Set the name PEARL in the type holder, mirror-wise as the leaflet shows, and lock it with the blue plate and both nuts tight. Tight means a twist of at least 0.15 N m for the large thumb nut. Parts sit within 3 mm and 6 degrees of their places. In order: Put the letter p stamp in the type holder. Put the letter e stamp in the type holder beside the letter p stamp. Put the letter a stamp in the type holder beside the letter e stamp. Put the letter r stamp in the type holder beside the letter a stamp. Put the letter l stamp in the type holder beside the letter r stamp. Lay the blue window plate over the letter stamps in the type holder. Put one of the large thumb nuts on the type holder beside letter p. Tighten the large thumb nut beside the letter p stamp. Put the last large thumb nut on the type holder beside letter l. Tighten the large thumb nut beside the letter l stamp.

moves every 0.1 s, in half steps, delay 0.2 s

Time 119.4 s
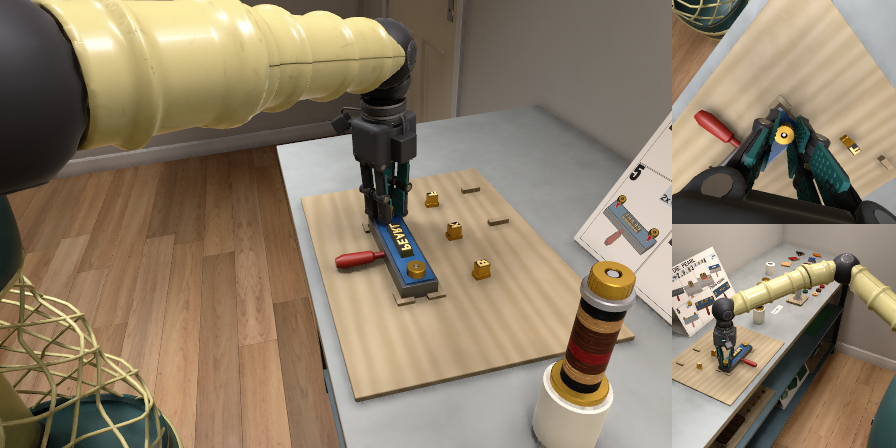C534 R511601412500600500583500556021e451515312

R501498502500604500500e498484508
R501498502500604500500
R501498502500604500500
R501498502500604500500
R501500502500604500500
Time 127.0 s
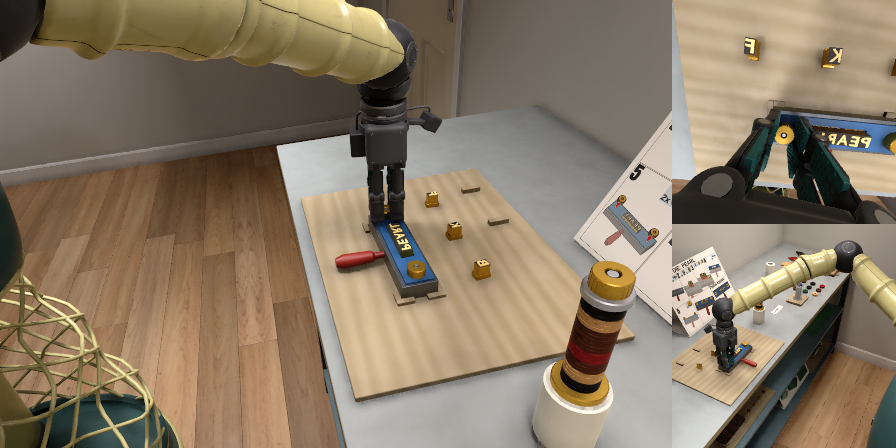C534 R511601413500600501480501402021e448497321

R500500500499608498500
R500500500498608501500
R500502500498606501514
R500500500497572499506
R500500500497528499500
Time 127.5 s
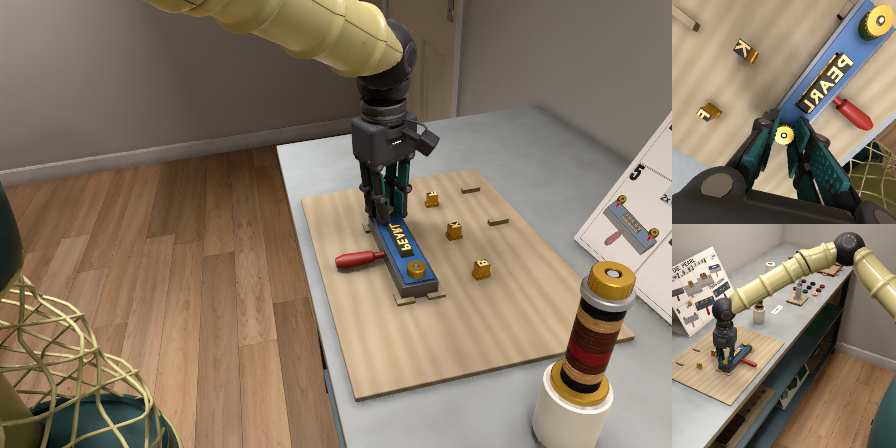C534 R511601413500600501410500456021e445490327

hold
R500500500500496500500
R500500500500462500500
R501500502500420500500
R500500500500398500500
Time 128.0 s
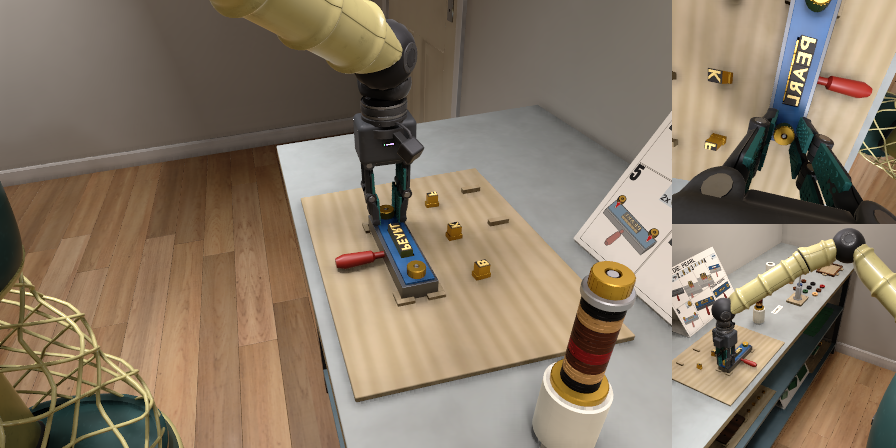C534 R511601412500600500401500486027e444486331

R500500500500392500500
R498500501500392500500
R498500501500392500500
R500500500500394500500
R500500500500396500500
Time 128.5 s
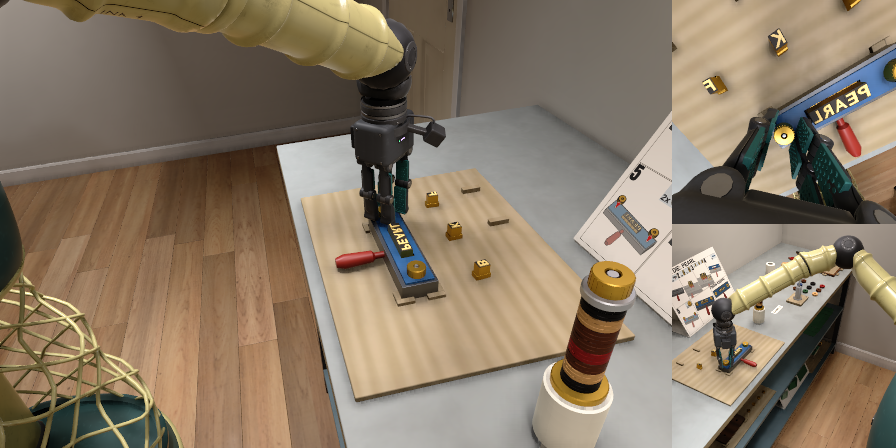C534 R511601413500600500458500409027e448497322

R500500500500396500500
R498502501500396500500
R498502501500398500500
R500500500500398500500
R500498500498396501500
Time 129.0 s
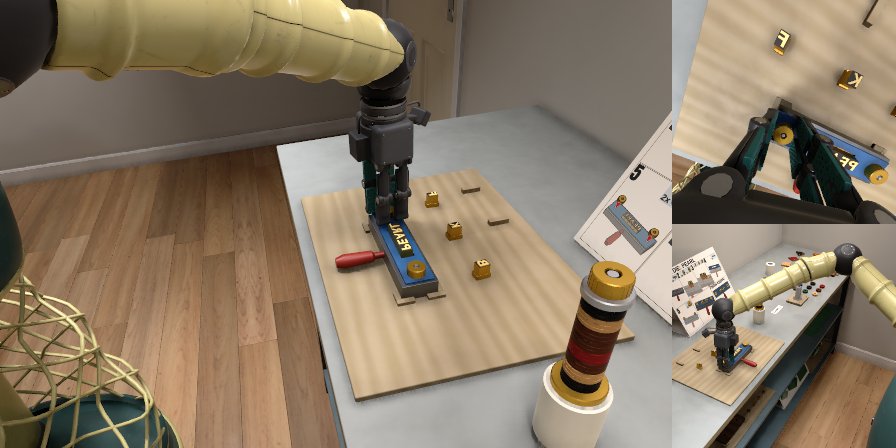C534 R511601412500600500544500410027e449504317

R501500502498396501500
R499500503500396500500
R500502500501398502500
R499500498500398500500
R500500500500396500500
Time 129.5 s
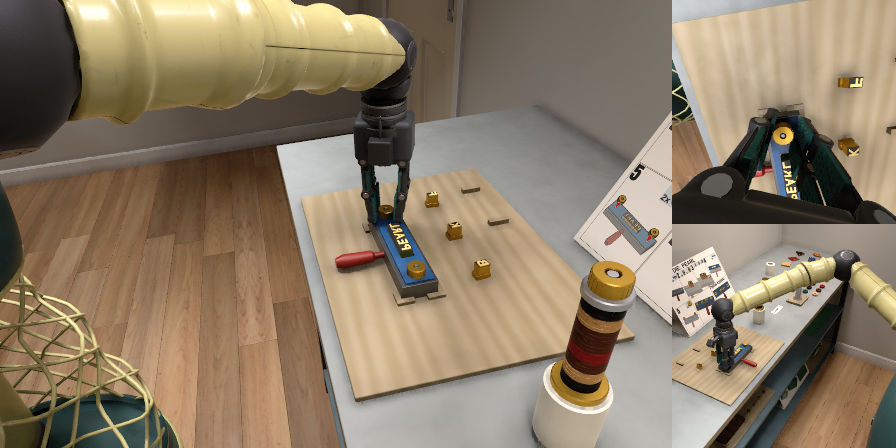C534 R512601413500600500599500487027e451511314

R499500503500396500500
R501500502500398500500
R500500500500398500500
R498500501500398500500
R500498500500396500500
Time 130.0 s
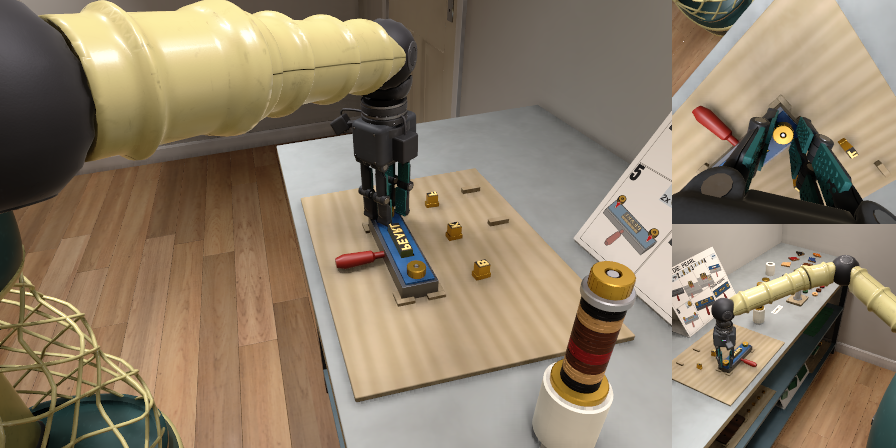C534 R512601413500600500567500574027e451517312

R500500500500396500500
R500500500500398500500
R498500501500398500500
R498500501500396500500
R498500501500420500473
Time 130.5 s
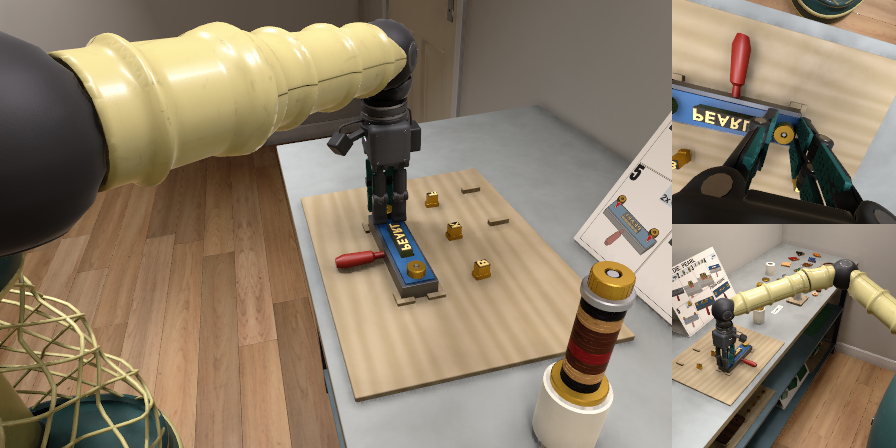C534 R512601413500600500476500597027e452522310

R500500500500462500500
hold
hold
hold
hold
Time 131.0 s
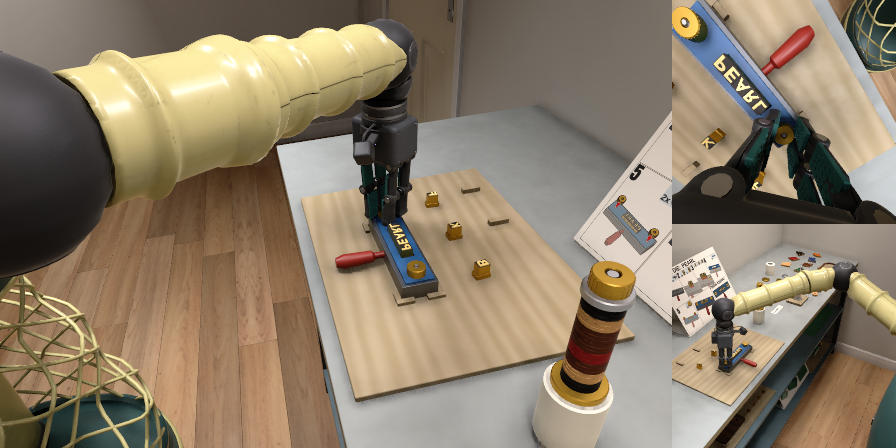C534 R511601413500600500428500569021e452524310

R501500502499542498500
R501500502499586498500e499492503
R501500502500604500500
R501500502500604500500
R501500502500604500500
R501500502500604500500
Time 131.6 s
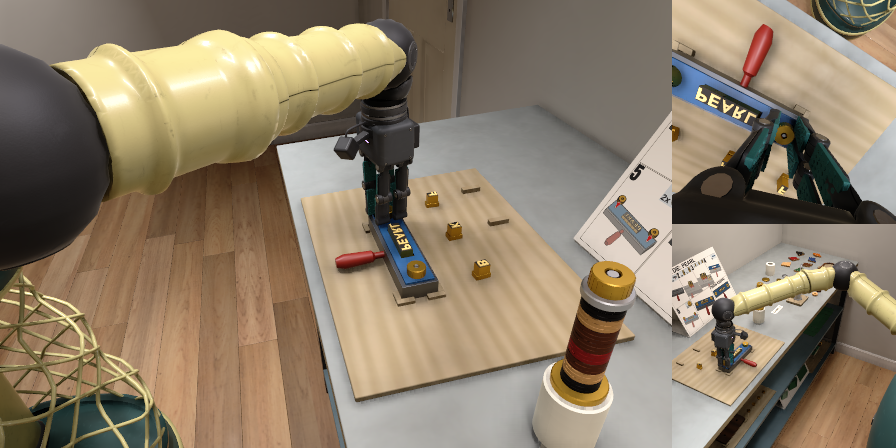C534 R511601413500600500471500596021e452523310

R501500502500604500500
R501500502500604500500
R501500502500606500500
R501500502500606500500
R501500502500604500500
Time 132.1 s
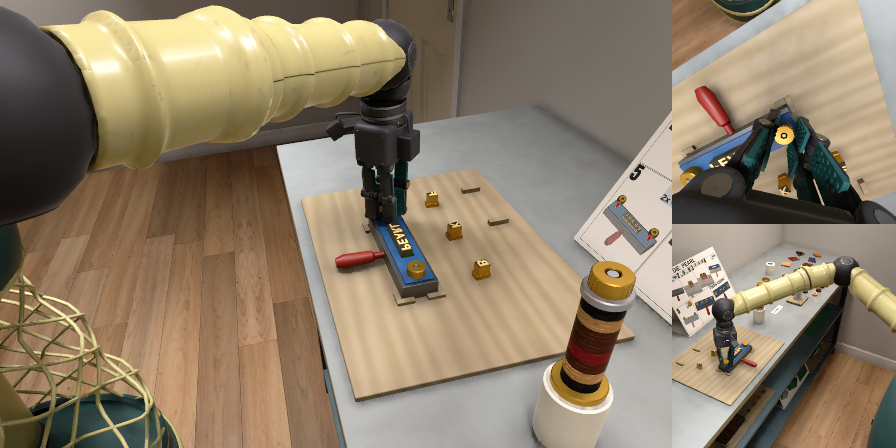C534 R511601412500600500570500572021e451516312

R501500502498604501500
R501500502498604501500
R501500502500604500500
R501500502500606500500
R500500500500604500500e497480509
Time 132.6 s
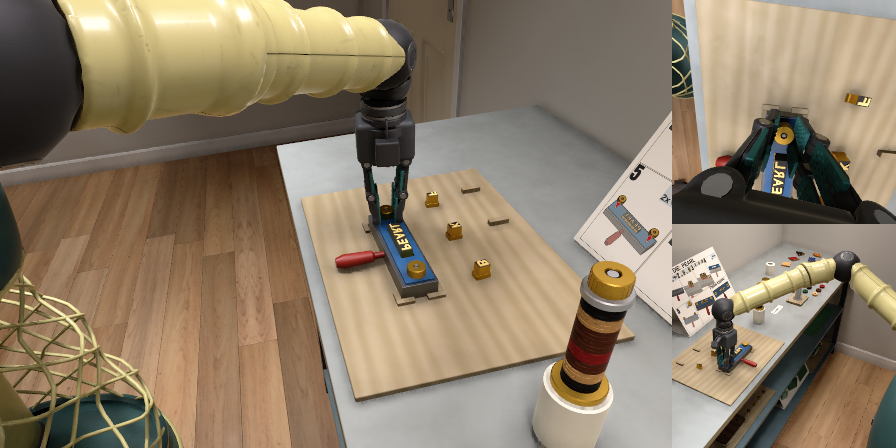C534 R511601412499600500600501492021e451511314

R500500500500604500500
R501500502500604500500
R501500502500604500500
R501500502500602500500
R501500502500604500500
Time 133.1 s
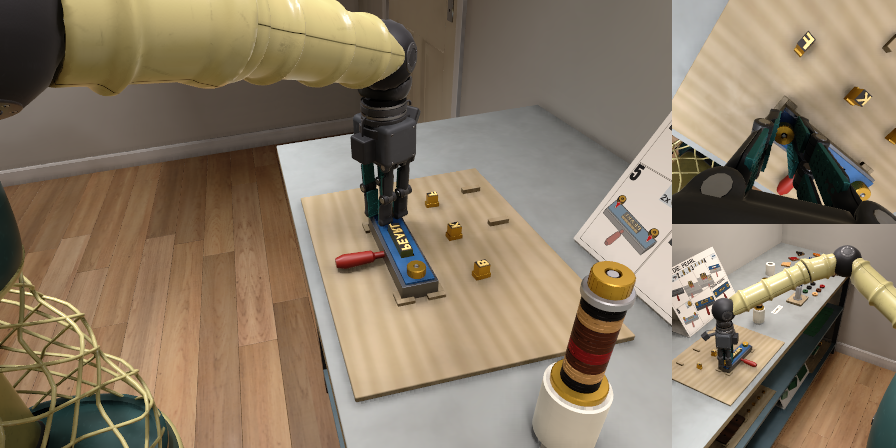C534 R511601412499600500548501413021e449505317

R500500500500606500500
R500500500500608500500
R500500500500608500500
R501500502500608500500
R501500502500608500500
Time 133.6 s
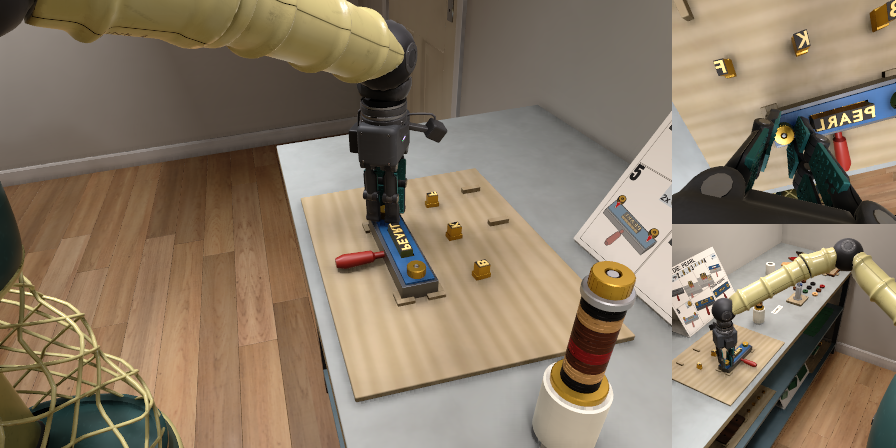C534 R511601413500600501453501412021e447496322

R503500501498606501514
R503500501498576501506
hold
R499498498500474500500
R497498499500424500500
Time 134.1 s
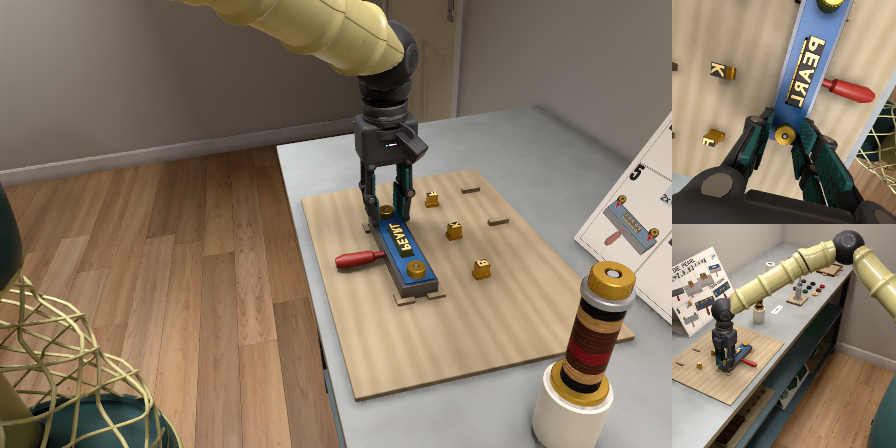C534 R512601413500600500401500484035e445488330

R498500501500398500500
R500500500500392500500
R500500500500392500500
R500500500502392499500
R498500501500392500500
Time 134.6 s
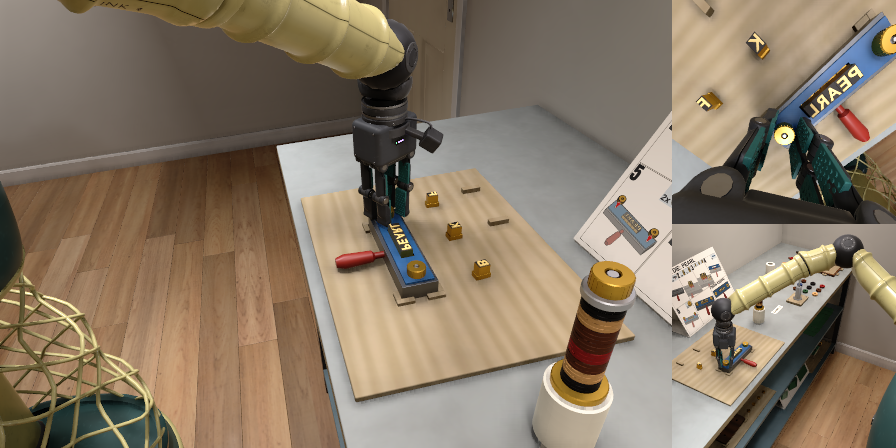C534 R511601413500600500431500428027e447494324

R500500500500394500500
R498500501500396500500
R500500500500398500500
R500502500500398500500
R500502500500398500500
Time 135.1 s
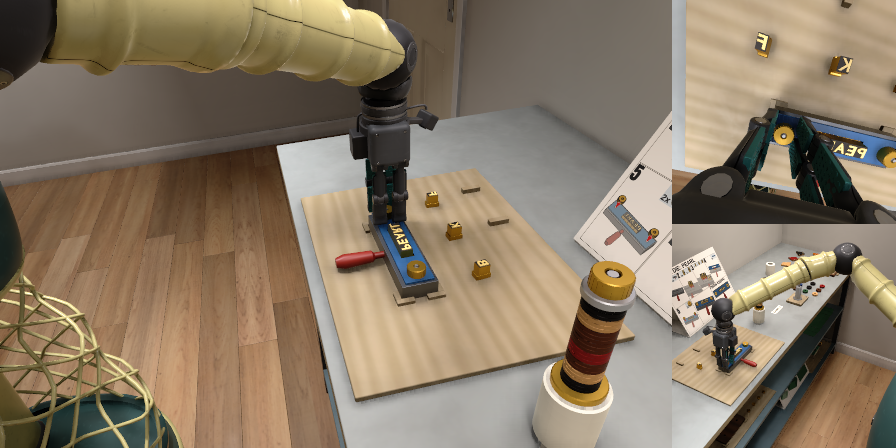C534 R511601412500600500534500406027e449505317

R498500501500396500500
R498500501500396500500
R500500500500396500500
R501500502500398500500
R501500502500398500500
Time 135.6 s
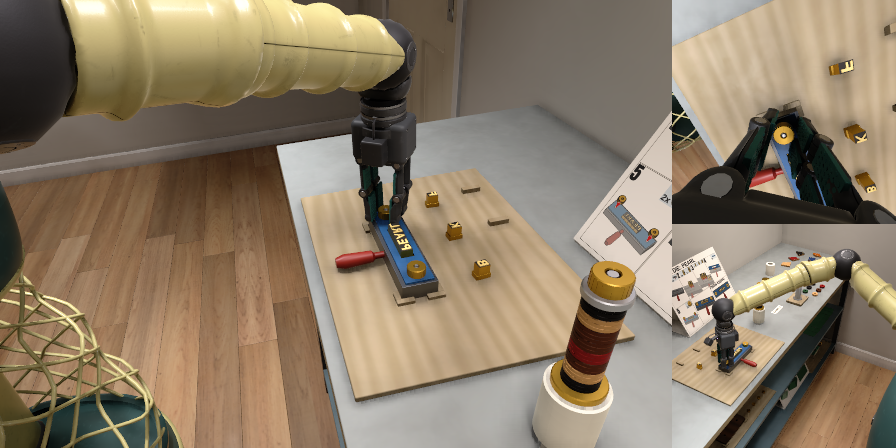C534 R511601412500600500594500466027e450511314

R500500500500396500500
R500500500498396501500
R499498503498398501500
R499500503500398500500
R500500500500396500500
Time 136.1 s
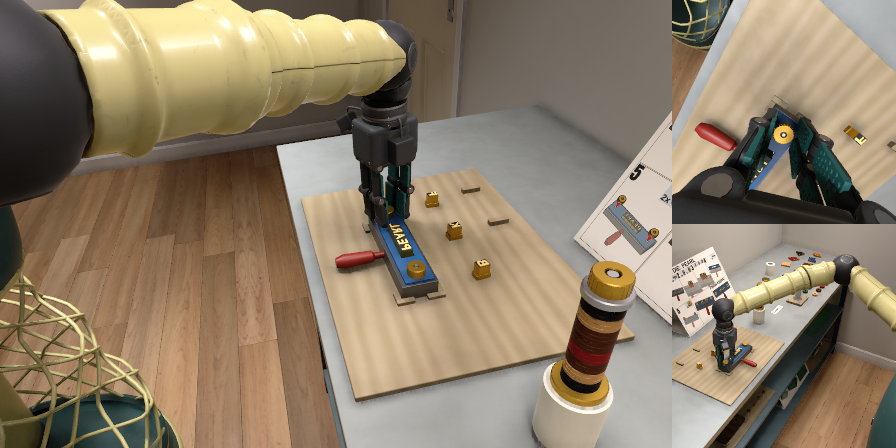C534 R512601412500600499575501566027e452518312

R499500498500396500500
R500500500500398500500
R498500501500398500500
R500500500500396500500
R500500500500396500500
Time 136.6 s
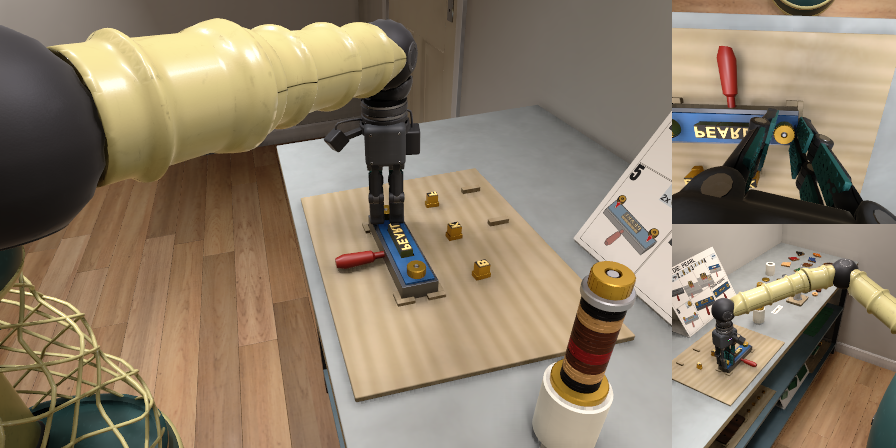C534 R512601413500600500497500600027e452521311

R500500500500416500473
R498500501500458500500
hold
hold
hold
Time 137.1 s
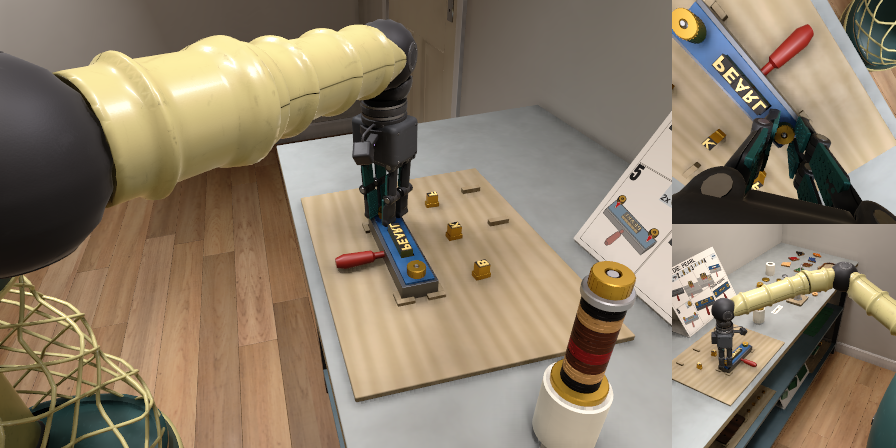C534 R512601413500600500428500570022e452524310

R501500502500500500500
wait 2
R500500500500542500500e499484506
R500500500500584500500
R500500500500600500500
R500500500500602500500
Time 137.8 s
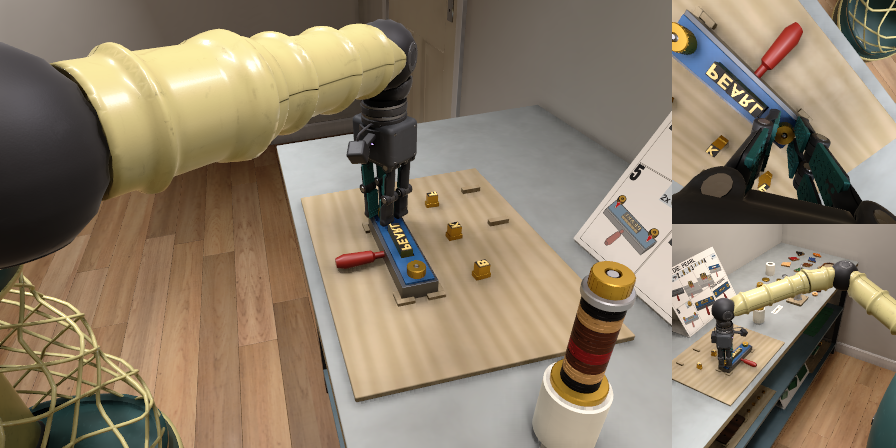C534 R512601413500600500452500588021e452522310

R501500502500602500500
R501500502500600500500
R501500502500600500500
R500500500500602500500
R500500500500602500500
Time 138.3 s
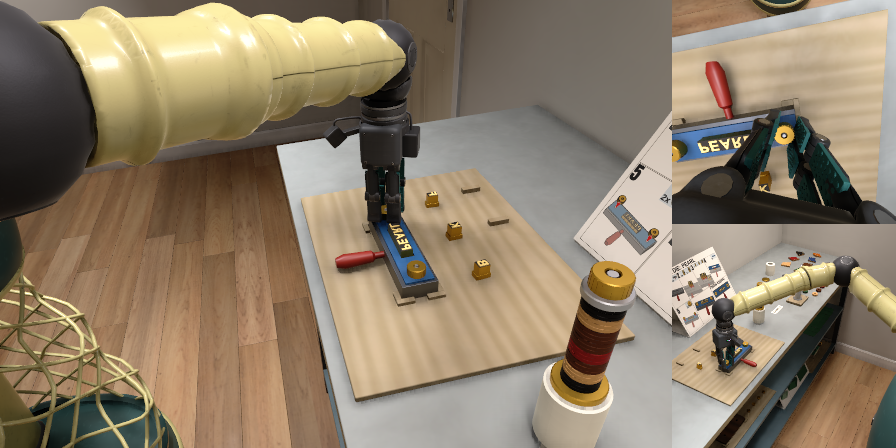C534 R512601412500600500535500593021e451518311

R500500500500604500500
R500500500500604500500
R501500502500606500500
R501500502500606500500
R501500502500606500500
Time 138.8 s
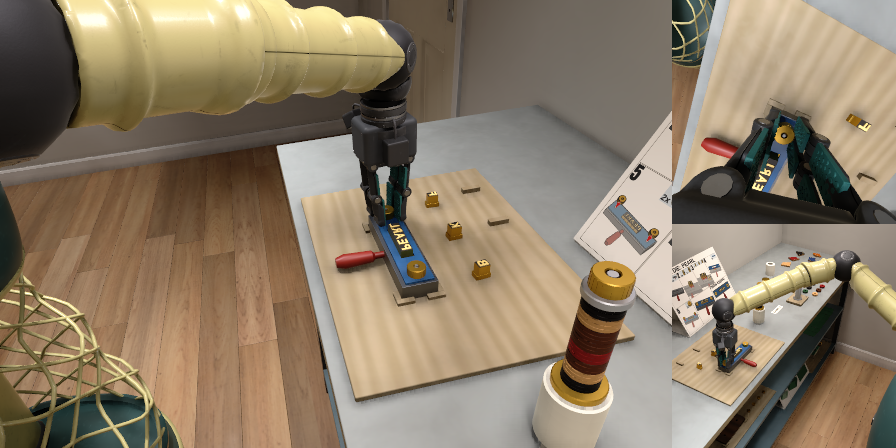C534 R511601412500600500597500523021e450512314

R501500502500606500500
R501500502500606500500
R501500502500606500500
R501500502500606500500
R501500502500604500500
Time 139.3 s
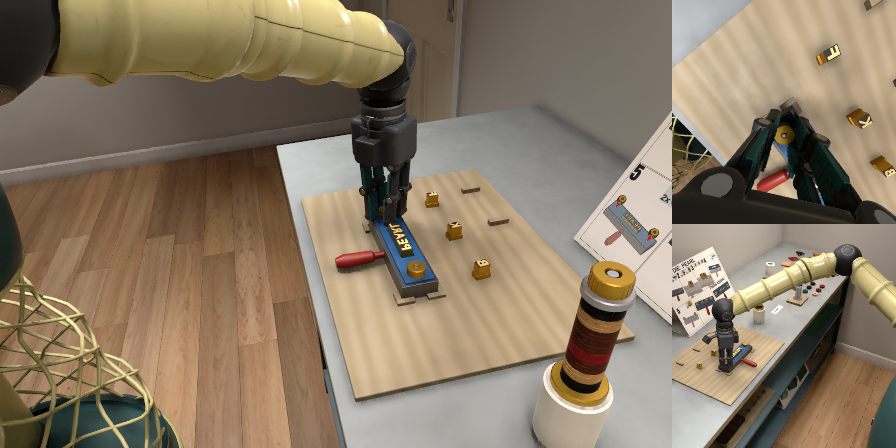C534 R511601412500600500572500430021e449504317

R500500500500594500500
R500500500500580500500
R500500500500570500500
R500500500500568500500
R500500500500568500500
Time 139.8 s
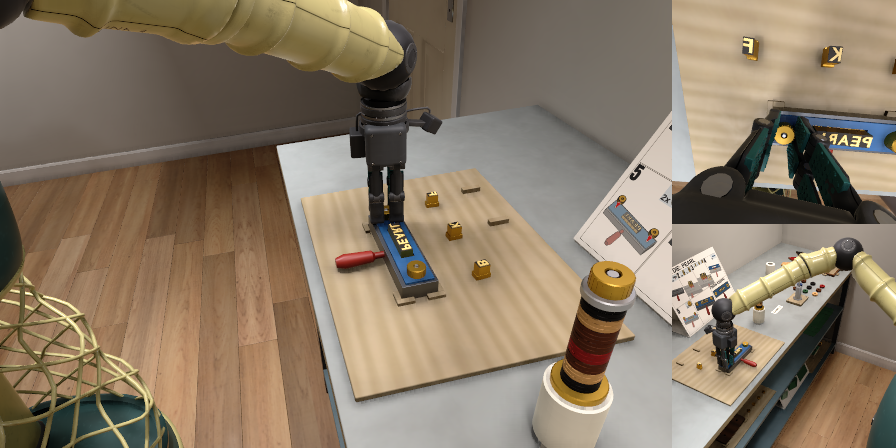C534 R511601413500600500493500400021e447497322

R500500500500568500500
R500500500500568500500
R500500500500568500500
R500500500500568500500
R500498500500568500500
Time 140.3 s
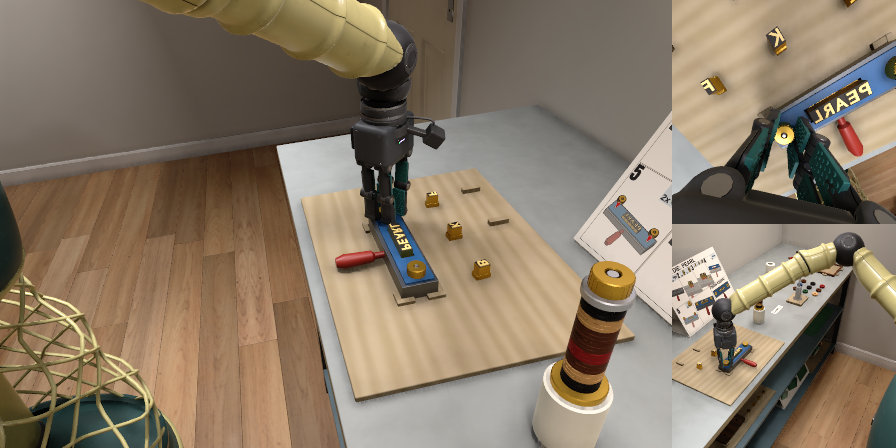C534 R511601413500600501434501424021e446491327

R500498500498570501500
R500498500498570501500
R500500500499556498500
R500500500499538498500
R500500500501486502500
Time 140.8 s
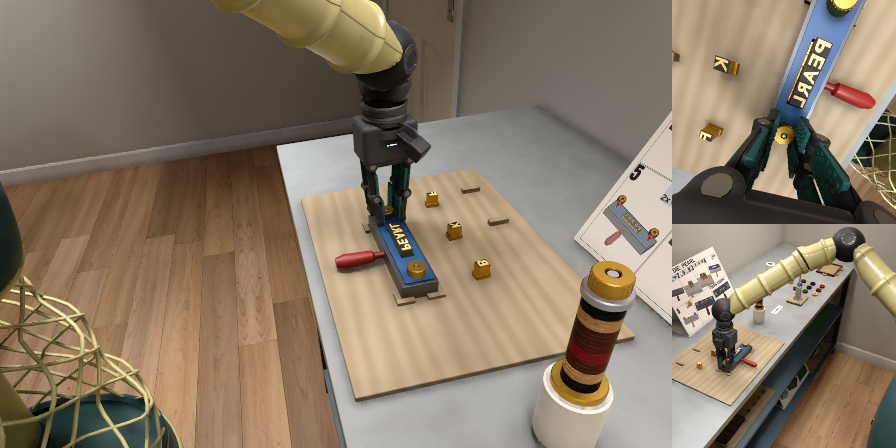C534 R511601413500600501403500477021e443484333

hold
hold
hold
hold
R500500500500498500515
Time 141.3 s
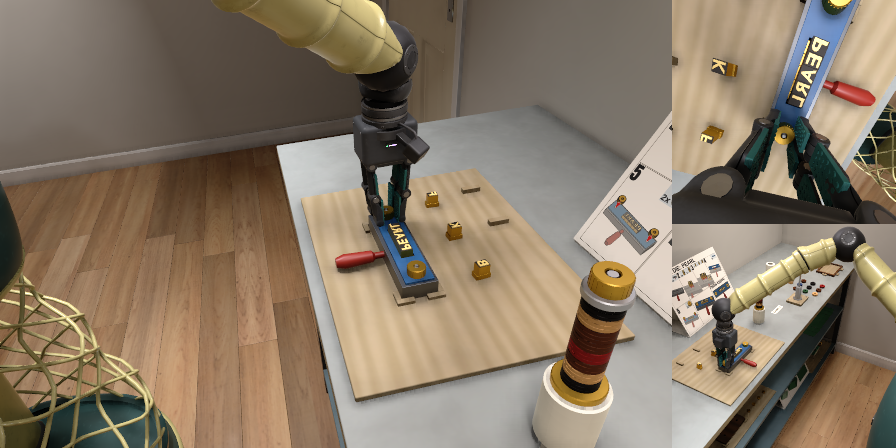C534 R511601413500600501403500476021e443484333

R500500500500498500512
hold
hold
R498490501
R498472501
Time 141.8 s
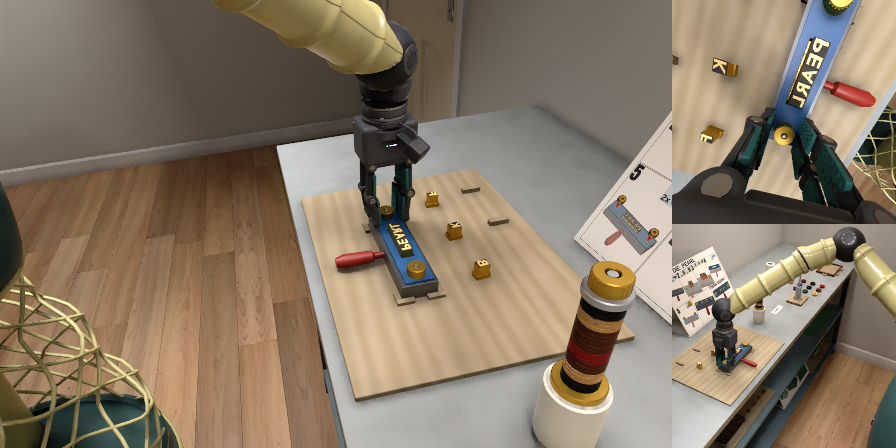C534 R511601413500600501403500475033e443484333

R491450501499500498540
R474430501499500498540
R455418501498500501540
R445412501498500501539
R453420502
